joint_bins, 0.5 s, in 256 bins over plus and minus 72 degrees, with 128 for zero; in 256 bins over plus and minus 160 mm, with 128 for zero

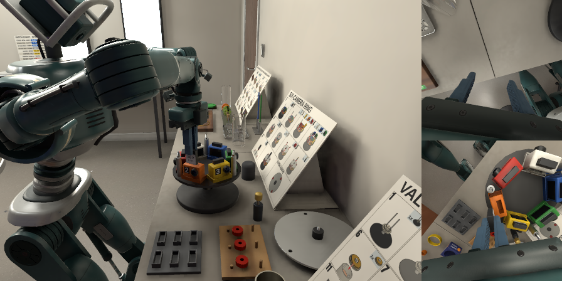R joints 113 30 -102 113 -71 83 -66, 376 -76 201, 0 0 -100, 55 83 0, 10. L joints 134 76 -125 124 -77 92 14, 349 330 197, 0 0 -100, -51 -86 0, 62. Torso joints 411. Base. Camera 424 -774 505, 1 93 -37, 100 -2 -2

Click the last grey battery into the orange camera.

127 121 127 123 128 126 125 0 128 128 128 128 128 128 128 144 128 128 128 128
